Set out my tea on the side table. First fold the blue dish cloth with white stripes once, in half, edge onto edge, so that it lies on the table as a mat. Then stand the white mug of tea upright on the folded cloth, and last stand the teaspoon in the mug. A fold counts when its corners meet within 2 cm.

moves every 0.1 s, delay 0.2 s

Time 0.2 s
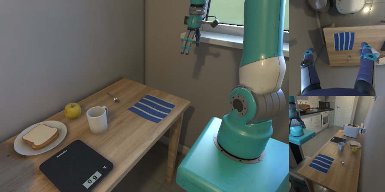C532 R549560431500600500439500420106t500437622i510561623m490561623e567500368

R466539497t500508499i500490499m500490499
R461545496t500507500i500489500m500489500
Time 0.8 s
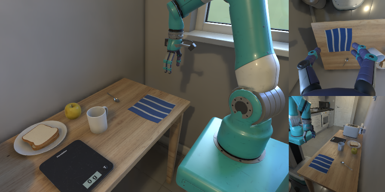C532 R529583429501600500440500420071t500455622i510539623m490539623e559503374

R458548495t500508500i500488500m500488500
R458547495t500509500i500488500m500488500
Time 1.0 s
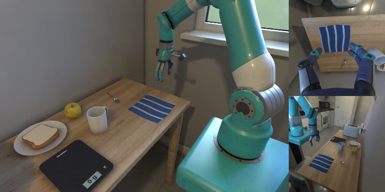C532 R520593428500600500440500420060t500458622i510533623m490533623e554506378

R459547496t500509500i500490500m500490500
R465540497t500511500i500495500m500495500
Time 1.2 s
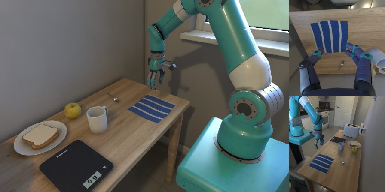C532 R514601427500600499440500420051t500462622i510528623m490528623e547511382

R474530497t500512500i500496500m500496500
R484518498i500499500m500499500
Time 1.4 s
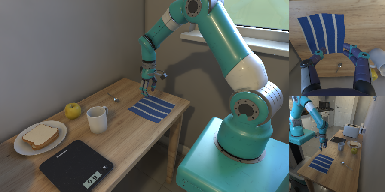C532 R503613426500600499440500420037t500469622i510520623m490520623e540516385

R492509500t500509498i500491498m500491498
R497503500500499500500t500504500i500499500m500499500
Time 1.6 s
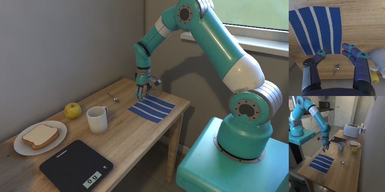C532 R499617426500600500440500420030t500474622i510519623m490519623e535521387

R499501500t500508497i500494498m500494498
Rt500501501i500503501m500503501
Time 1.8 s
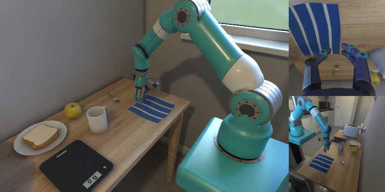C532 R497619426500600500440500420020t500480622i510515623m490515623e534523388

hold
hold
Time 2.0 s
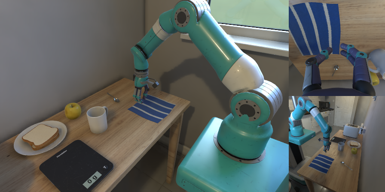C532 R497620425500600500441500419016t500484621i510514622m490514622e533523388

R500507499
R500517498
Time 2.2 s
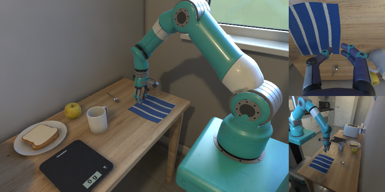C532 R497620425500600500441500419019t500483622i510516623m490516623e533523388

R499529496
R499537495
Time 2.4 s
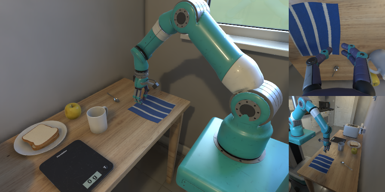C532 R497622425500600500441500419021t500482622i510517623m490517623e533524388

R499536496
R500528498
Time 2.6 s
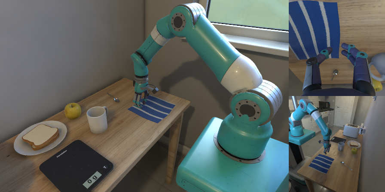C532 R497628424500600500441500419021t500482622i510517623m490517623e531526389

R500520499
R500515500
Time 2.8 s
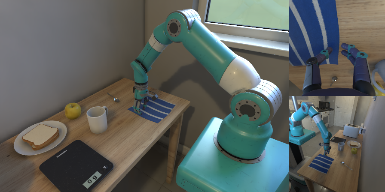C532 R497636423500600499441500419021t500482622i510517623m490517623e529531391

R500510500
hold
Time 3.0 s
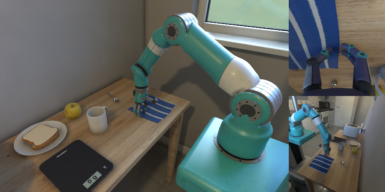C532 R497640423500600499441500419021t500482622i510517623m490517623e528533392

Rt500499500
R500504500500500500500
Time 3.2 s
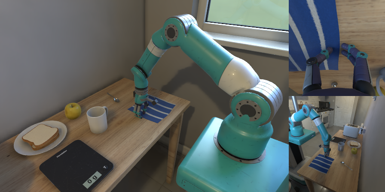C532 R497640423500600500441500419020t500483622i510517623m490517623e527535392

hold
Ri500499500m500499500
Rt500504500i500495500m500495500
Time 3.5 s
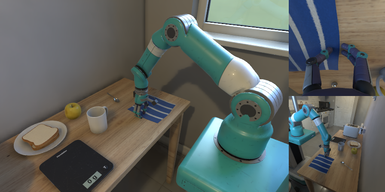C532 R497640423500600500441500419020t500482622i510517623m490517623e527535392

hold
Rm500495500
Rt500504500i500495500m500495500
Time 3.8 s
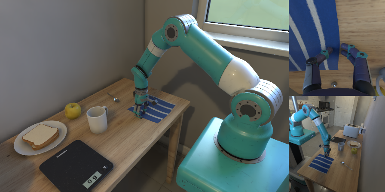C532 R497640423500600500441500419018t500483622i510515623m490515623e527534392

Rt500504500i500495500m500495500
Rm500495500
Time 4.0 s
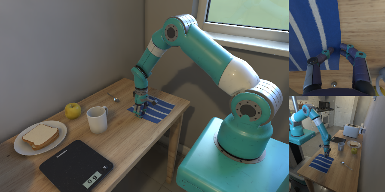C532 R497640423500600500441500419013t500486622i510513623m490513623e527535392

Rt500504501i500495500m500495500
Ri500495500m500495500
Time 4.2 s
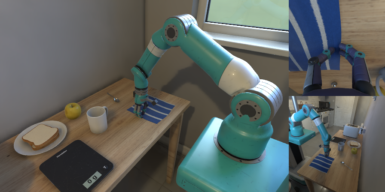C532 R497640423500600500441500419009t500488622i510511623m490511623e527535392

Rt500504500m500495500
Rt500504500i500495500m500495500
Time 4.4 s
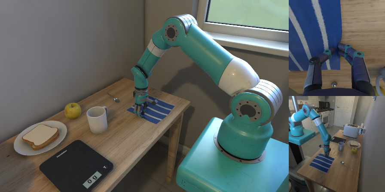C532 R497640423500600500441500419004t500490622i510509623m490508623e527535392

Rt500504500i500495500m500495500
Rt500504500m500495500
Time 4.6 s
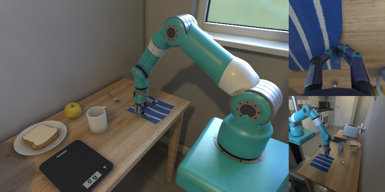C532 R497640424500600500441500419001t500492622i510507623m490506623e527535392

Rt500499500i500495500m500495500
Rt500501500m500496500
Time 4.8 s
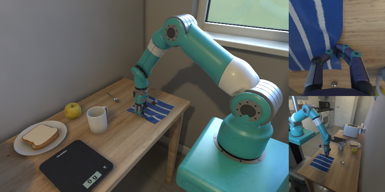C532 R497640423500600500441500419000t500493622i510505623m490505623e527534392

Rt500505498i500496498m500496498
R501504501t500509497i500494497m500494497
Rt500511495i500492496m500492496
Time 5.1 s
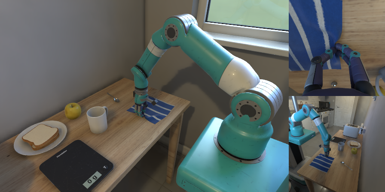C532 R496640423500600500441500419000t500493622i510504624m490504624e527534392

hold
R502500503
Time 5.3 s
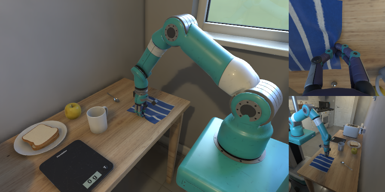C532 R496640423500600500441500419000t500493622i510503624m490503624e527534392

R506494507
R509488512
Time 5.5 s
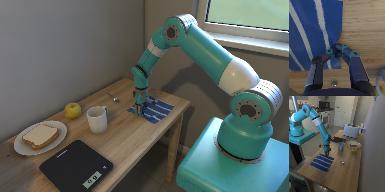C532 R497640423500600500441500419000t500494622i510503623m490503624e527534392

R510485514
R512487517
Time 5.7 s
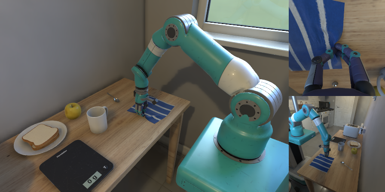C532 R498640425500600500441500419000t500494622i510503623m490503624e528534393

R515491521
R517494523
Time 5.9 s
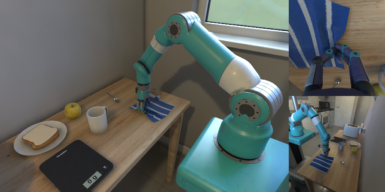C532 R500636428500600500441500419000t500494622i510503623m490503624e530532394

R517496523
R517499523
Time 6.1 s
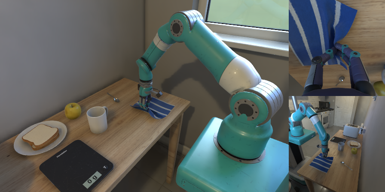C532 R503634432500600500441500419000t500494622i510503623m490503624e533532395

R517502523
R516504522
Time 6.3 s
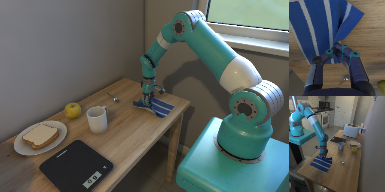C532 R506633437500600500441500419000t500494622i510503623m490503624e535532398

R515504520
R513505518
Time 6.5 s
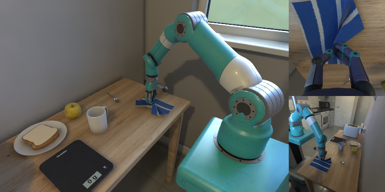C532 R510634441500600500441500419000t500494622i510503623m490503624e537534400

R512505517
R512505517
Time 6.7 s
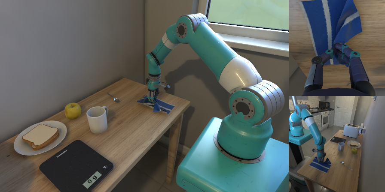C532 R513634446500600500441500419000t500494622i510503623m490503624e539536402

R512505516
R509504512
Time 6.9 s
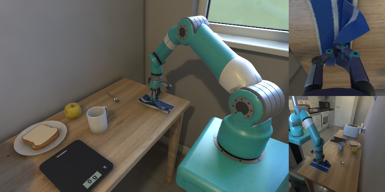C532 R516636449500600500441500419000t500494622i510503623m490503624e541538404

hold
hold
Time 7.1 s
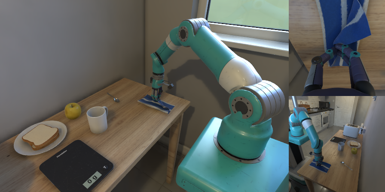C532 R518636452500600500441500419000t500494622i510503623m490503624e542540406

hold
hold
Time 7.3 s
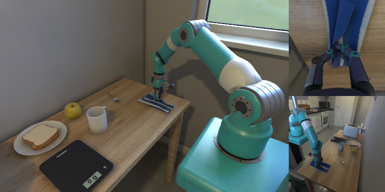C532 R519637454500600500441500419000t500494622i510503623m490503624e543541407

hold
hold
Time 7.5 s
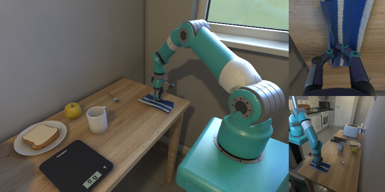C532 R519637454500600500441500419000t500494622i510503623m490503624e543541407

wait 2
R500503500t500508496i500494497m500494497
R500505500t500500498i500502498m500501498
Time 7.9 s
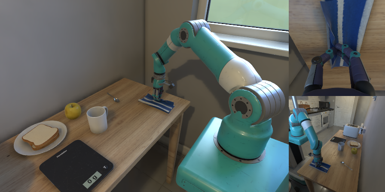C532 R519637454500600500441500419000t500494622i510503623m490503624e543541407

R500505500t500492500i500510500m500510500
R501504502t500489500i500513500m500513500
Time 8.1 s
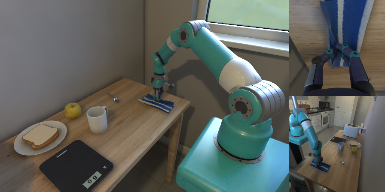C532 R519638454500600500441500419000t500493622i510503623m490504624e543541407

R506503508t500489501i500512501m500512501
R511502515t500494500i500507500m500507500
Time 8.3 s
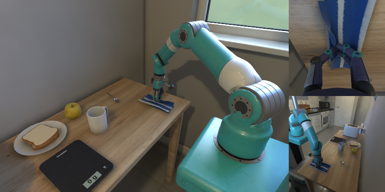C532 R519639454500600500441500419003t500490621i510508623m490508623e542542407

R514500519t500498500i500503500
R514496519m500501500
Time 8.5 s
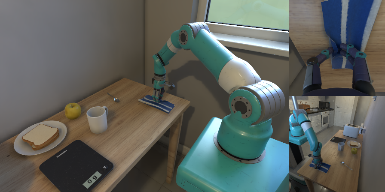C532 R521639456500600500441500419018t500483622i510515623m490515623e543543408

R512481516
R509467512
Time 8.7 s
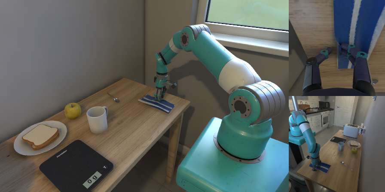C532 R524639460500600500441500419020t500482622i510517623m490517623e545545410

R505463508
R503469505
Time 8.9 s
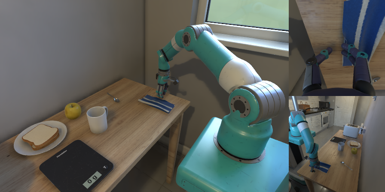C532 R526634463500600500441500419021t500482622i510517623m490517623e547545411

R502482503
hold
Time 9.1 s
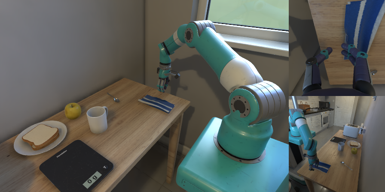C532 R527627465500600500441500419021t500482622i510517623m490517623e548542410

R500499500
hold
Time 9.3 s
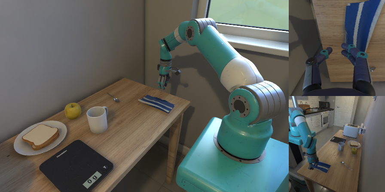C532 R527624465500600500441500419021t500482622i510517623m490517623e549540409

R498499498500501500500t500496500i500504500m500504500
R489498491498508498500t500487500i500513500m500513500
R477495483496516496500t500479500i500521500m500521500
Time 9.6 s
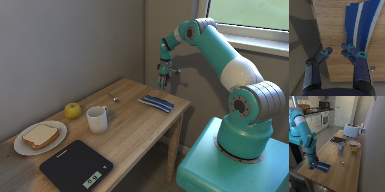C532 R527624465500600500441500419021t500482622i510517623m490517623e549540409

R464492473494524494500t500475500i500526500m500526500
R456489466492530493500t500473500i500528500m500528500
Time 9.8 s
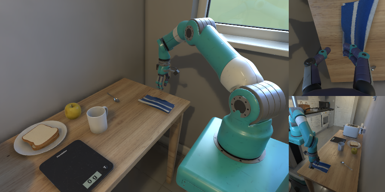C532 R525623463502600498435500424035t500475622i510524623m490524624e548539409

R452488463490534494500t500475500i500524500m500524500
R451488462489535495500m500516499
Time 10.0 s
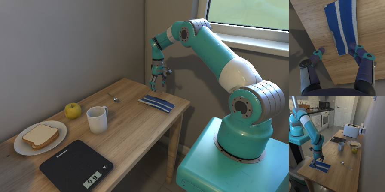C532 R516621457505600493422500438066t500459623i510540624m490540624e543540407

R452488462488535496500t500492500i500511499m500510499
R452488462488535498500t500496499m500505499
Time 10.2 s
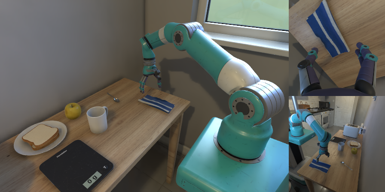C532 R506618449507599484409500459098t500443623i510555624m490555624e537542405

R452488462488535500500
R452488462487535501500m500501500
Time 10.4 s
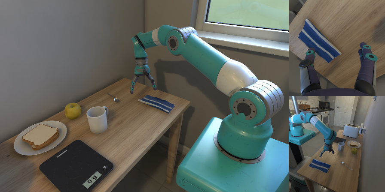C532 R496616441505597475401500483106t500439623i510561623m490561623e533546403

R452488462487535503500
R452488462488534504500t500499500
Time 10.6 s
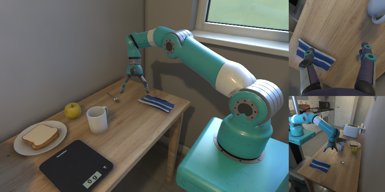C532 R486613433498594467400500508106t500438622i510563623m490562623e529548402

R453488462489534506500
R455488464490533507500
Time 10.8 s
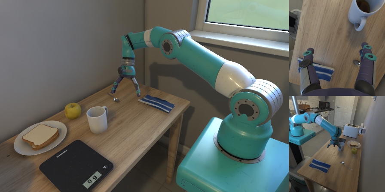C532 R476611425487591461405500532106t500437622i510563623m490563623e527547399

R465490471492527506500
R476493480495519505500
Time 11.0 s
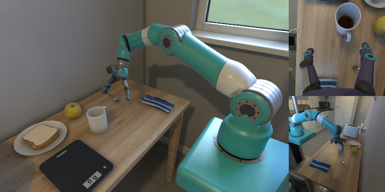C532 R466608416474587459416500554106t500436622i510563623m490563623e525543396

R486496490497511504500
R493498495499506502500
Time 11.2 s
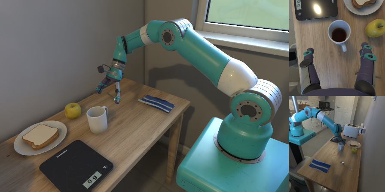C532 R460607412466585459424501565106t500436622i510563623m490563623e525538392

hold
hold
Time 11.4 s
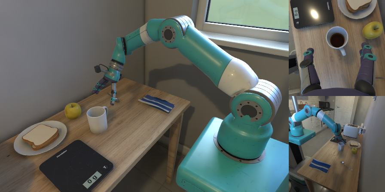C532 R456605409459583461431500572106t500436622i510563623m490563623e525535390

hold
R496510497t500506500i500494500m500495500
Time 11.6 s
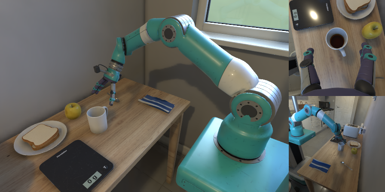C532 R456605409459583462432500573106t500436622i510563623m490563623e525534390

R492519493
R490525491t500505500m500496500
R490525491t500503500i500496500m500496500
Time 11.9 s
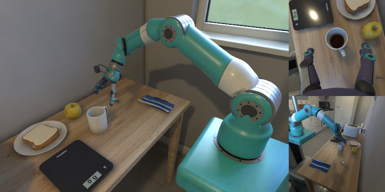C532 R455607408459583462432500573106t500438622i510562623m490561623e524535390

R490526491t500508502i500494501m500494501
R490526491t500501500i500498500m500498500
